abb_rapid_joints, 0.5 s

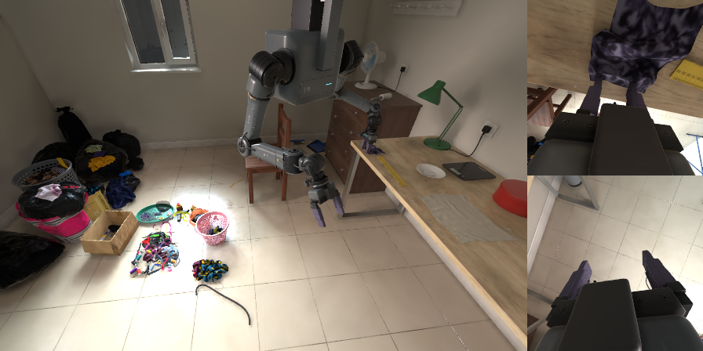R joints -16 8 0 123 -16 -71 21, 445 -249 983, 57 0 -82, 0 -100 0, 94. L joints -43 27 42 87 -65 -39 98, 83 584 813, 0 1 -100, 90 -43 0, 46. Torso joints 578. Base. Camera 764 -789 1607, -65 47 -60, 59 81 0
T_ROB_R: MoveAbsJ [-16.3,7.8,0.3,122.5,-16.3,-70.7,21.2], vmax, fine, tool0;
T_ROB_R: g_MoveTo 94.0;
T_ROB_L: MoveAbsJ [-43.2,27.3,42.0,86.9,-65.2,-39.1,97.8], vmax, fine, tool0;
T_ROB_L: g_MoveTo 45.7;
Set_torso [577.7];
Set_base [0.0,0.0,0.0];

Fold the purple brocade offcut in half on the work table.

T_ROB_L: MoveAbsJ [-45.4,28.5,46.4,92.3,-73.8,-38.6,105.2], vmax, fine, tool0;
T_ROB_L: g_MoveTo 69.9;
Set_base [0.1,0.1,0.0];
